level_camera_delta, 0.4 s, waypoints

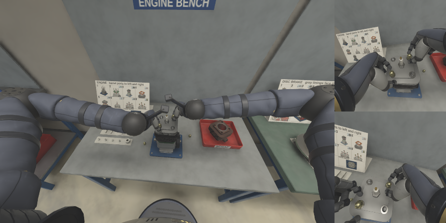R 35 446 401, -40 91 10, 25 0 97, 15, tips 11 26 123, 17 67 125, 7 44 66, -10 41 58, -22 40 52. L -40 444 341, 39 91 12, 28 1 -96, 24, tips 12 -17 124, 15 -70 125, 6 -43 74, -10 -41 66, -21 -39 59. Base. Head 5 46. Camera 709, 0 72 70, 100 0 0

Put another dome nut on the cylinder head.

R501500500500500500503t502498501i498502500m500499507r500500506l500500506 L501500500500500500494t503494500i500500500m500500500r500500499l500500500 B500500500
